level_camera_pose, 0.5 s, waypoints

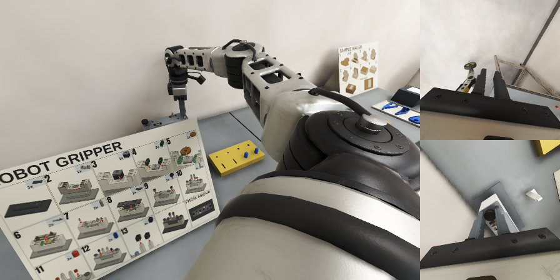R -114 369 609, 0 100 0, 12 0 -99, 23. L -565 271 -299, 0 100 0, -52 1 85, 18. Base. Head -55 41. Camera 503, 0 66 75, 100 0 0
R472592402500600500512500401023 L359568175500600500448501585018 B500500500 E500500

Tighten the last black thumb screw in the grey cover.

R472592402500600500513500401033
